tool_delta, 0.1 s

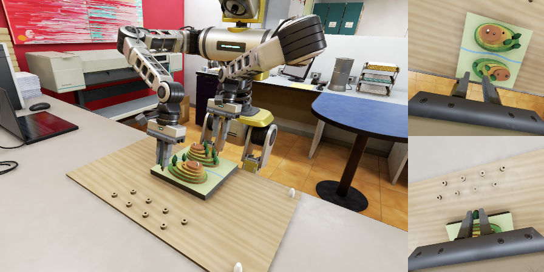R -111 369 589, -12 98 -17, -83 0 56, 15. L 69 340 734, -10 99 -14, -83 -1 56, 29. Base. Camera 496, 2 43 90, 100 -4 0

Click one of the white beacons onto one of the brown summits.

R452495465500499500493 L507443521500496500500
